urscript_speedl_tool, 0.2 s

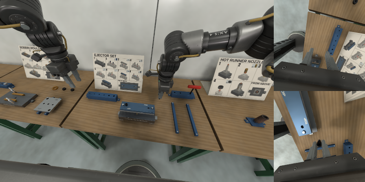R 138 404 358, 0 100 0, 14 0 99, 16. L -308 297 350, 0 100 0, 14 0 99, 40. Base. Camera 581, 0 72 70, 100 0 0

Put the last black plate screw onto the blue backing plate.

speedl(in_tool([0.133, -0.124, 0.003, 0.00, 0.00, 0.00]), a=5) # right
rq_move(223) # right
speedl(in_tool([0.000, 0.000, 0.000, 0.00, 0.00, 0.00]), a=5) # left
rq_move(162) # left
set_base([0.000, 0.000, 0.00])
